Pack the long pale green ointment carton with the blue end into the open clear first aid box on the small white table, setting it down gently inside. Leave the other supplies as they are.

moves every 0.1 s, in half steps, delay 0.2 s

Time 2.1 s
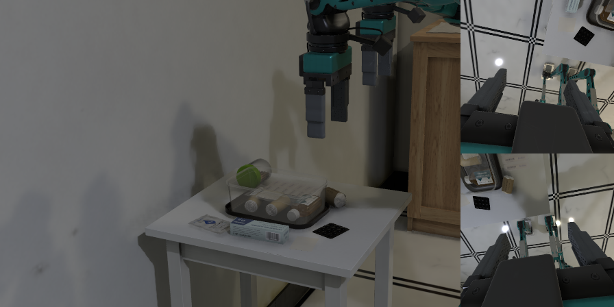C519 R573586619500600500549500587094e631554658 L533586531500600500550500587094e575520471

hold
L498500498
L494498492500498502500
L488498480502496504500
L481498466504492506500
L475498454504490506500
L469498443504488508500e519516462
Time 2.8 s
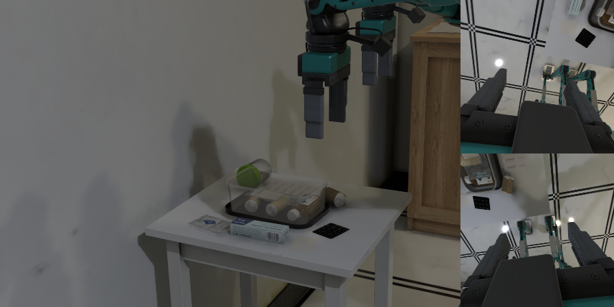C519 R573586619500600500549500587094e631554658 L532586529499600500549500587094e575520469

L467504433506486510500e525520454
L469510425508484510500e527534448
L469518421508484510500e527546446
L471530423508484510500e525558446
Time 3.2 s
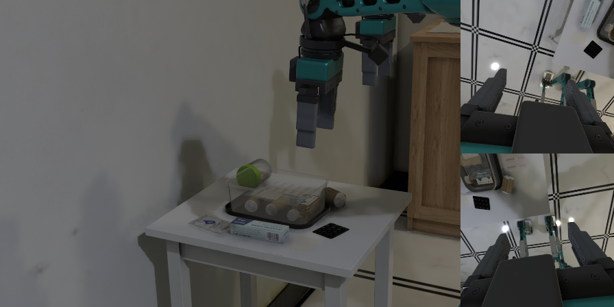C519 R573586620500600500549500587094e631554658 L526586516492600505540499591094e580525460

L475542428508486508500e523566450
L479556438510488506500e521574456
L483568454512490504500
L486576476512494502500e508594476
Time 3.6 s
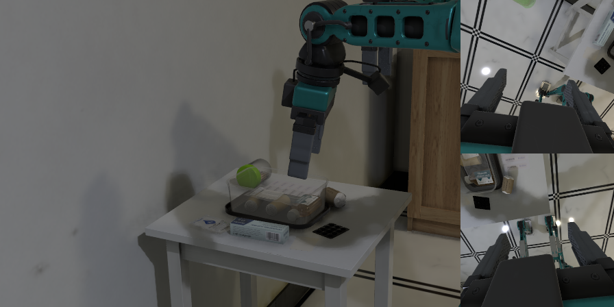C519 R573586620500600500549500587094e631554658 L520590501485598510530495595094e585537448

L488584498510496500500e496596490
L488590522510498500500e488598504
L491590544510500498500e478598520
L491580570508502496500e469592537
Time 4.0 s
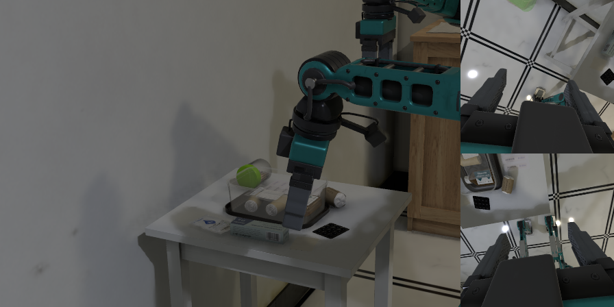C519 R573586619500600500549500587094e631555658 L516608494482597519525486596094e587558443

L495576584504504494500e461578549
L496564598502506494500e457568559
L498552608500508496500e455556567
L500538612496510498500e453542573
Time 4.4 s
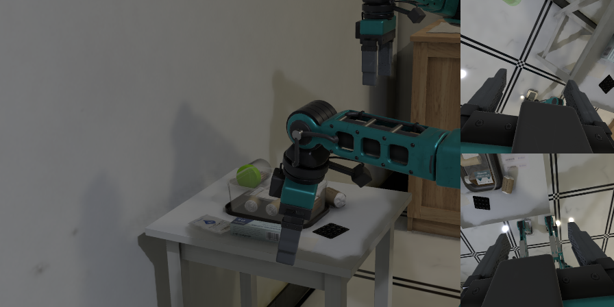C519 R573586619500600500549500587094e631554658 L514627508486596525525479594094e580578450

L500524612494510500500e453530577
L500512610492510504500e455518579
L500500604492512508500e459508577
L500492596492512510500e465500571
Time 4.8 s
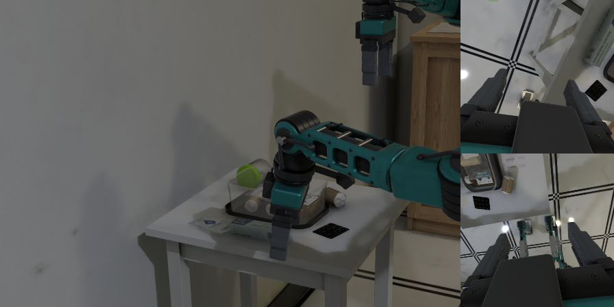C519 R573586619500600500549500587094e631554658 L514636532490597523532481593094e570588466

L500488586490512510500e469492567
L499484574490510512500e473488560
L499482562492508512500e481490550
L499484550494506510500e485488540
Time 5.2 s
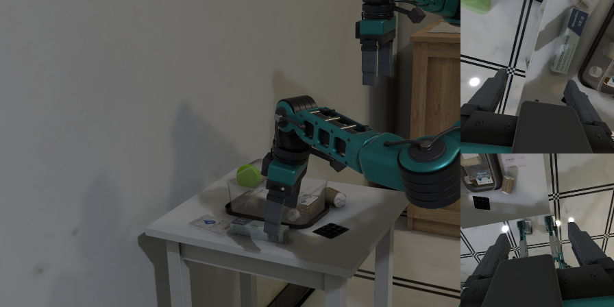C519 R573586619500600500549500587094e631554658 L514635553486597517541490591094e562588483

L501486536494506508500e489486530
L500490524496504506500e492490520
L500494512
L500498504
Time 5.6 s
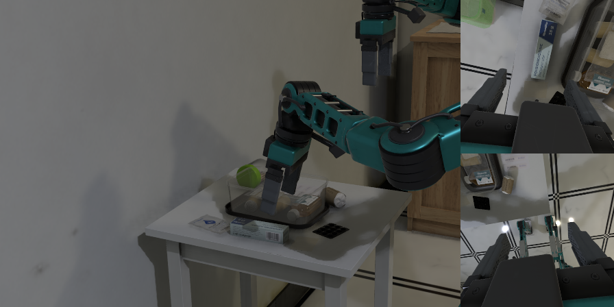C519 R573586620500600500549500587094e631554658 L514632565479597513546499589094e558585492

hold
hold
L496510502500500500495
L490520504
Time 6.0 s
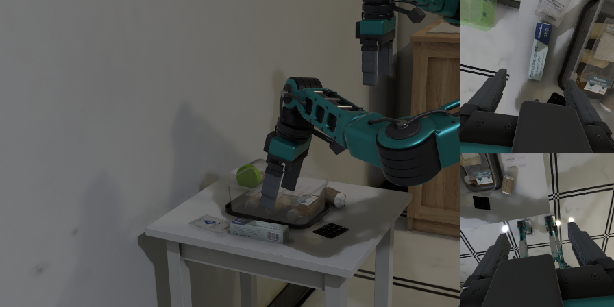C519 R573586619500600500549500587094e631554658 L514631567477597512547500588094e558585494

L482538510
L476552514500502500495
L474560514
L474558514500500502495
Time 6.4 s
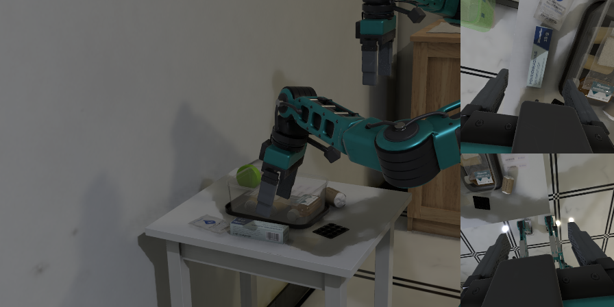C519 R573586619500600500549500587094e631554658 L511635568477597512547500588089e558586496

L480546512
L484534508500500500495
L488524506
L492520504502500502495
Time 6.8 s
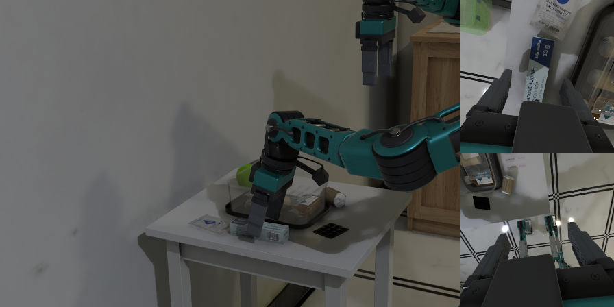C519 R573586619500600500549500587094e631554658 L506648571477597512547500588075e559590503

hold
L498502500500500500495
hold
L502500502500500500495
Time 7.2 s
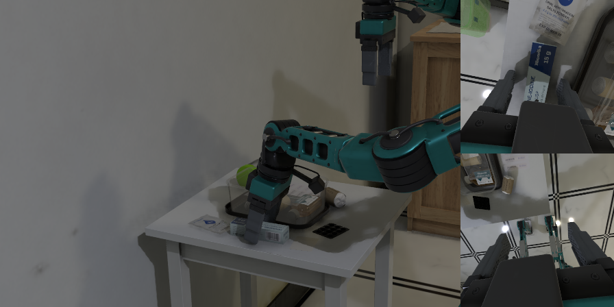C519 R573586619500600500549500587094e631554658 L504652572477596513547500588065e559592505

hold
L500500500500500500495
hold
L500500500500500500495
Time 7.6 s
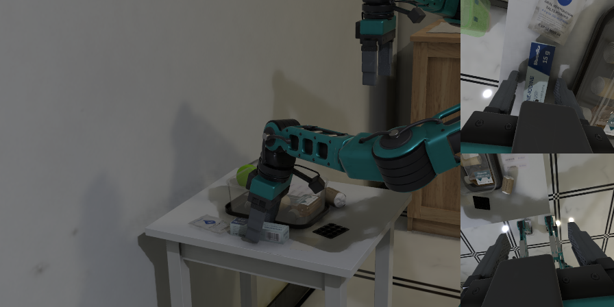C519 R573586619500600500549500587094e631554658 L504652572477597512547500588059e559592505

hold
L500500500500500500495
hold
L500500500500500500495
